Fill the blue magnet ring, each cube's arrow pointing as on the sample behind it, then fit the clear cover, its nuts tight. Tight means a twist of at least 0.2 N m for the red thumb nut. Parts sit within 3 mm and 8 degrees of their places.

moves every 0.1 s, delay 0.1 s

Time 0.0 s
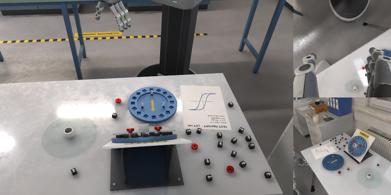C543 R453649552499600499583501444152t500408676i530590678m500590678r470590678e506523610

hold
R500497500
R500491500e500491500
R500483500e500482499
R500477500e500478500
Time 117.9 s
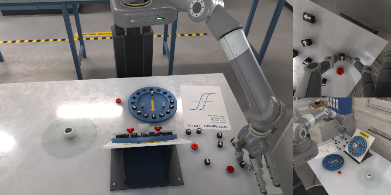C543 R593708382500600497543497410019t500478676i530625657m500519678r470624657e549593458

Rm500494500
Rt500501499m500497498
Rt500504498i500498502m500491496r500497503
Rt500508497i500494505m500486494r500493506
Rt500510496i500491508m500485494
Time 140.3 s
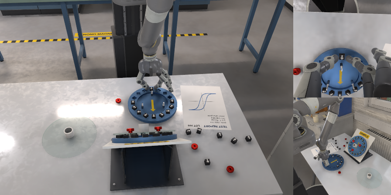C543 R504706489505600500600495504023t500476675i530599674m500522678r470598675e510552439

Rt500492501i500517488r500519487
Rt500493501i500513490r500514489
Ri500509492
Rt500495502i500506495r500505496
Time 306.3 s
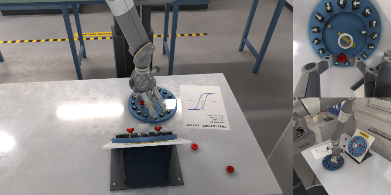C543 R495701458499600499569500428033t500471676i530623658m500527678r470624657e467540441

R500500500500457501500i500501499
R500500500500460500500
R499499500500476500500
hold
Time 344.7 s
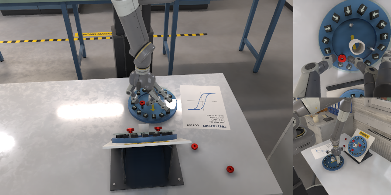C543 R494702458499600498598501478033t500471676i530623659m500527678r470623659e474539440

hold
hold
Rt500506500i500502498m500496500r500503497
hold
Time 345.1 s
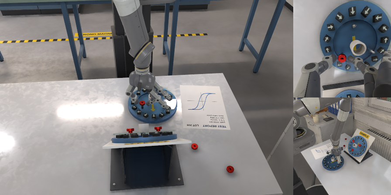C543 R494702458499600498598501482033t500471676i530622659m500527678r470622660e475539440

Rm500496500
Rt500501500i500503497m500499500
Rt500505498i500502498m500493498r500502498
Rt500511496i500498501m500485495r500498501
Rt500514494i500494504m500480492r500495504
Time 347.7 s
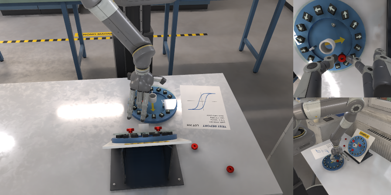C543 R495702457498600502475501403023t500475676i530603674m500522678r470607671e444550446

Rm500503500
Ri500505496r500503498
Rt500498500i500511492m500502500r500508494
R500500500500488500500i500511492m500502500r500511492
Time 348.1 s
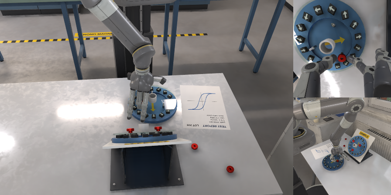C543 R495702457498600502475501403030t500472675i530606671m500525678r470608671e444550446

R500500500500466500500i500514490r500508494e519490493
R501500500500452500500i500510492e529486490
R501500500500447500500i500507494r500509492e535485490
R501500500500447500500r500507494e538485491
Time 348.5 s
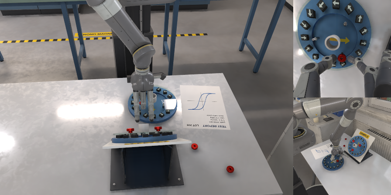C543 R495702457498600501518501402033t500471676i530621660m500527678r470616664e451546444

R500500501500447500500i500502498r500507494e539487492
R500500501500447500500e539488493
R500500500500447501500i500502498e538490495
R500500500500460501500i500503497e529494497
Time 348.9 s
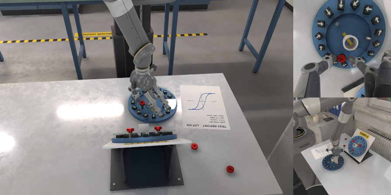C543 R494702458499600499585500447033t500471676i530622659m500527678r470625657e467541440

R500500500500482500500e514497499
R500500499500496500500e504499500
Re501499500
R500499500
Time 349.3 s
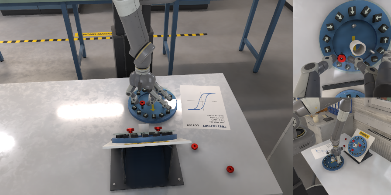C543 R494702458499600498598501482033t500471676i530622659m500527678r470625657e474539440

Rt500504500i500502498m500496500
hold
Rt500504500
Rt500504500i500503497m500496500
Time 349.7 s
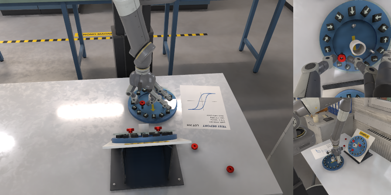C543 R494702458499600498598501481028t500473676i530621660m500525678r470625657e475539440

Rt500502499m500497499
Rt500510497i500501499m500485495r500497503
Rt500517493i500497502m500475489r500493506
Rt500519492i500493505m500473488r500491508
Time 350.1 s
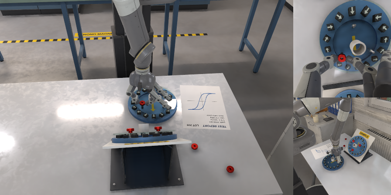C543 R494702458499600498598501481023t500475675i530620661m500521677r470625657e475539440

R500500500500510500500t500518493i500493506m500475489r500492507
R500500500500527500500t500519493i500496503m500475489r500492506e483504501
R500499500500539500500i500498501r500492506e474506502
R500499500500542500500t500518494e470507504
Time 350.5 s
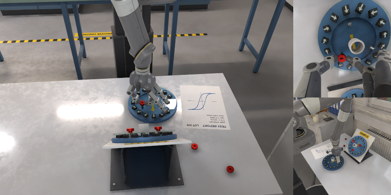C543 R494702458498600499593501463020t500476675i530611669m500520676r470614666e471540440

R501500500500543500500i500497502m500475490r500498501e469509505
R500500500500543500500t500517494i500495503m500476490e469510506
R500500499500542499500e468511507
R500500499500542499500t500515494m500478491r500497502e468512508
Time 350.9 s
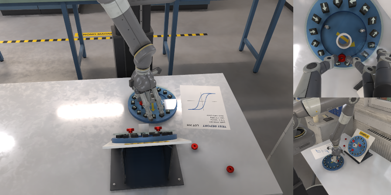C543 R495702457497600500550501414020t500477675i530607670m500520677r470608670e458544442

R500500500500542500500t500515495i500497502m500479492r500495503e470513509
R500500500500542500500t500514495i500497502m500480493e471514510
R500500500500532500500m500481493r500498501e478511509
R500500500500515500500i500500499r500498501e490506504
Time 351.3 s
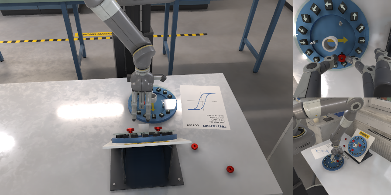C543 R495702457498600502487501401020t500477675i530603673m500520677r470604673e445549446

Rt500513495i500501499m500482493r500498501e497501501
Ri500500499
Rt500512496i500496502m500483494r500498501
Rt500506498i500498501m500491497r500499500
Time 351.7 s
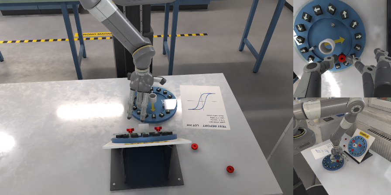C543 R495702457498600502474501403020t500477675i530602673m500520677r470602674e442551447

Rt500501500i500501500m500499500r500501500
Rt500499500m500501500
Rt500497500m500503500
Rt500496500m500503500
hold
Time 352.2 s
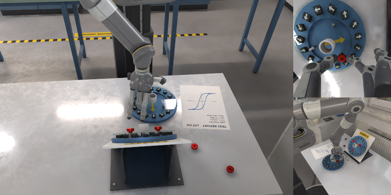C543 R495702457498600502474501403024t500474676i530602673m500522677r470603673e442550447

Ri500501499m500502500r500501499
Ri500511492m500502500r500507495
R500500501500488500500t500499500i500517488m500502500r500516489
R500500501500466500500i500516489m500502501r500516489
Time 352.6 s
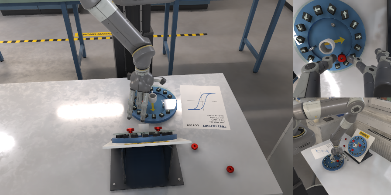C543 R495702457498600502477501403030t500471676i530607670m500525677r470606671e442551447

R500500500500451500500i500512492r500514489e531485490
R501500500500447500500i500507494r500507494
R500500500500447500500i500504496r500506495
R500500500500447500500i500503497e537487492
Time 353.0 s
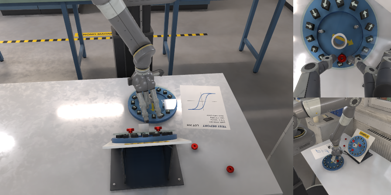C543 R495702458498600500548501412033t500471676i530621660m500527678r470622660e455545443

R500500500500447500500e535490494
R500500500500447500500i500505496e537490495
R500500500500460501500i500505496e529493497
R500500500500482501500e514497499
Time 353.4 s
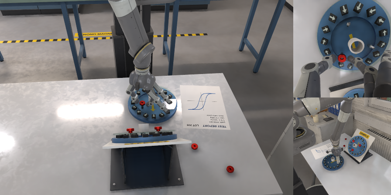C543 R494702458499600498596500473033t500471676i530622659m500527678r470625657e470540440

Rm500501500
hold
hold
Rt500505500i500501499m500494500
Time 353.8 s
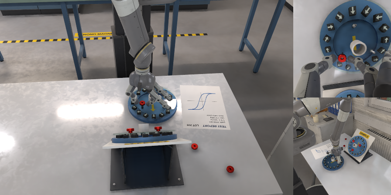C543 R494702458499600498598501481033t500471676i530623658m500527678r470625657e474539440

hold
Rt500505500
Rm500496499
Rt500508498i500499501m500488496r500497502
Rt500512495i500495504m500481492r500493506
R500500500500509500500i500491507m500482493r500493506
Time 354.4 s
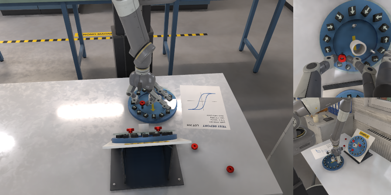C543 R494702458498600498598501481023t500475676i530622659m500522678r470624658e474539440

R500499500500527500500t500511496i500491507m500483494r500492506
R500499501500539500500t500510497i500492506m500484495r500492506e472505503
R500499501500542500500t500511497i500492505m500483494r500492506e467508504
R500499501500543499500i500492505r500492505
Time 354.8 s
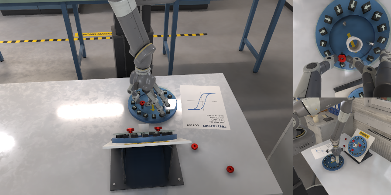C543 R494702458498600499586501448021t500477675i530613667m500521678r470614665e467541440

R500499501500543499500t500510497i500493504m500484494r500492505
R500499501500542500500t500509497i500493504m500486495r500493504e469511508
R500499501500542500500t500507498i500494503m500487496r500492504e469513509
R500499500500542500500i500495503m500488496e470513509
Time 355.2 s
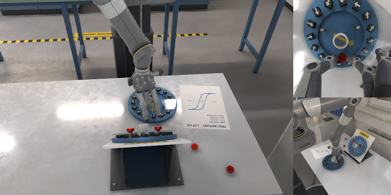C543 R495702458498600500536501407021t500477676i530604672m500521678r470605671e454545443

R500500500500542500500t500506498i500496502m500489496r500494503e472514509
R500500500500532499500t500505498i500496502m500490497r500494503
R500500500500515499500i500498501m500491497
Rt500505498i500499500m500492497r500498501
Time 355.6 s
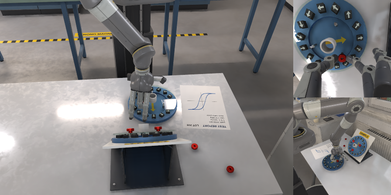C543 R495702457499600502477501403021t500476676i530598675m500521678r470598675e442551447

Rr500501499
Rr500502499
Rt500503499m500496499r500501500
Rt500500501m500500501r500499501
Rt500498500m500501500
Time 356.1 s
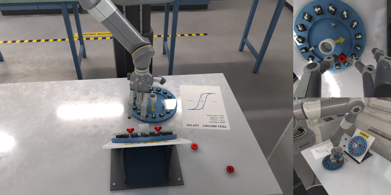C543 R495702457499600502474501403022t500476676i530597675m500522678r470597675e442551447

Rt500497500m500503500
R500500500t500496499m500504499
Rt500496500m500504500
Ri500509495r500509495
Ri500518490m500502500r500516491
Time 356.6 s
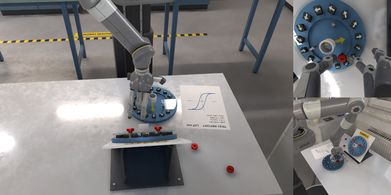C543 R495702457499600502474501403030t500472676i530597675m500526678r470596676e442551447

R500500500500488500500i500520488r500521487
R500500500500466500500i500516489r500516489e520490493
R500499500500451500500i500508493r500513490e530485490
R501499500500447500500i500505495r500509493e536484489
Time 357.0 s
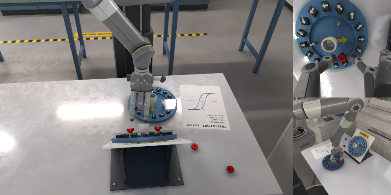C543 R495702457499600501498501400033t500471676i530617663m500527678r470615665e446549445

R500499500500447500500i500505496r500506495e538485490
R500500501500447500500i500508493e538486492
R500499500500447500500r500501499e538487493
R500500500500448501500i500504496e538490495
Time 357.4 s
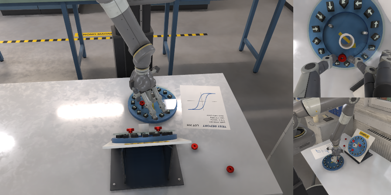C543 R494702458499600500572501431033t500471676i530621661m500527678r470624658e461542441

R499500500500460501500e529493497
R500500501500481500500e515497498
Ri500504497e505498499
hold
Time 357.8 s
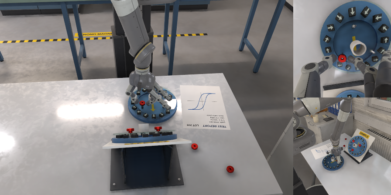C543 R494702458499600499598501482033t500471676i530621660m500527678r470624657e473539440

Ri500504496
Rt500505500i500501499m500495500
hold
Rt500505500m500495500
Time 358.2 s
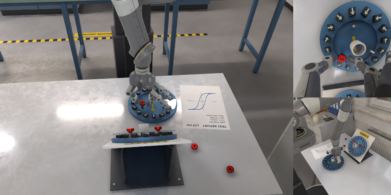C543 R494702458499600499598501482032t500471676i530625656m500527678r470624657e473539440

Rt500503499i500499501m500497499
Rt500509497i500495504m500487496r500496504
Rt500515494i500493506m500478491r500493506
R500500500500510500500t500516494i500493506m500477490r500493506
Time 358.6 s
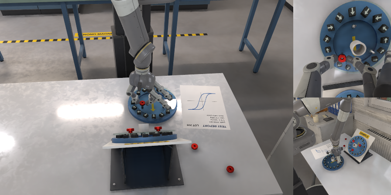C543 R494702458499600499598501481022t500476675i530622659m500522678r470623659e473539440

R500500500500527500500i500492506m500478492r500492506
R500499500500539500500t500514495i500492506m500480492r500492506e473506503
R499499500500543500500i500492506r500492506e468508505
R499499500500542500500t500513496i500492505m500480493r500492505e468509506
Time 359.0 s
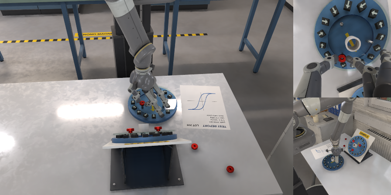C543 R494702458498600499581501441020t500477675i530613666m500521677r470613666e467541440

R500499500500542500500t500512496i500492505m500481493r500492505e468510507
R500499500500542500500i500492505r500494504e469511508
R499499500500542500500t500511496i500492505m500483493r500493504e470512509
R499500500500542500500t500510497i500493504m500484494r500495503e470513510
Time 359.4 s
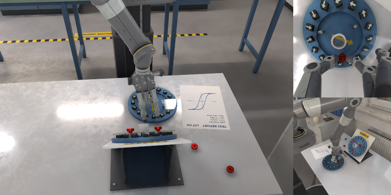C543 R495702458498600501528501404021t500477675i530604672m500521678r470605672e453545443

R499500500500542500500i500496502r500498501e471514510
R498500500499533500500t500509497m500485495r500498501e478510508
R499500500499515499500i500498500m500486495e489505505
R500500500t500509497i500498501m500487495e497501502
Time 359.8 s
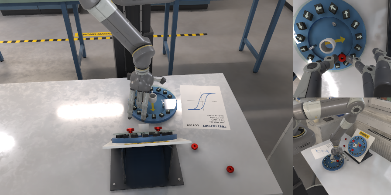C543 R495702457498600501475501403021t500477676i530599675m500521678r470601674e442551447

Rt500508497i500497501m500487496
Ri500497501m500488496r500499500
Rt500504499i500499500m500494498
Rt500501500i500502499m500499500r500501500
Rt500499500m500501500r500501500
Rt500497500m500503500
Rt500496500m500504500
